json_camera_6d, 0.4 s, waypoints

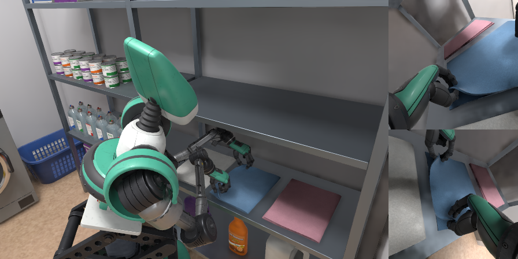R 112 276 1279, -3 89 46, 99 -4 14, 13, tips 15 32 124, 23 60 125, 6 61 125, -10 41 66, -22 39 60. L 255 184 1422, 24 90 35, -79 -3 61, 13, tips 16 -36 122, 23 -63 124, 6 -64 123, -10 -40 63, -21 -39 57. Camera 872, -7 -88 -47
{"right": {"position": [0.112, 0.276, 1.279], "rotation": [-0.144, -0.457, 0.878, 0.989, -0.036, 0.144], "gripper": 0.013, "thumb": [0.015, 0.032, 0.124], "index": [0.023, 0.060, 0.125], "middle": [0.006, 0.061, 0.125], "ring": [-0.010, 0.041, 0.066], "little": [-0.022, 0.039, 0.060]}, "left": {"position": [0.255, 0.184, 1.422], "rotation": [-0.557, 0.428, -0.712, -0.795, -0.026, 0.606], "gripper": 0.013, "thumb": [0.016, -0.036, 0.122], "index": [0.023, -0.063, 0.124], "middle": [0.006, -0.064, 0.123], "ring": [-0.010, -0.040, 0.063], "little": [-0.021, -0.039, 0.057]}}

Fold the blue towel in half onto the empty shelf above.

{"right": {"position": [0.114, 0.280, 1.282], "rotation": [-0.152, -0.456, 0.877, 0.987, -0.122, 0.108], "gripper": 0.000, "thumb": [0.017, 0.051, 0.119], "index": [0.023, 0.051, 0.123], "middle": [0.006, 0.052, 0.123], "ring": [-0.010, 0.041, 0.063], "little": [-0.021, 0.039, 0.057]}, "left": {"position": [0.252, 0.185, 1.425], "rotation": [-0.557, 0.428, -0.712, -0.795, -0.026, 0.606], "gripper": 0.000, "thumb": [0.016, -0.046, 0.119], "index": [0.023, -0.058, 0.123], "middle": [0.006, -0.058, 0.123], "ring": [-0.010, -0.040, 0.059], "little": [-0.020, -0.040, 0.054]}}
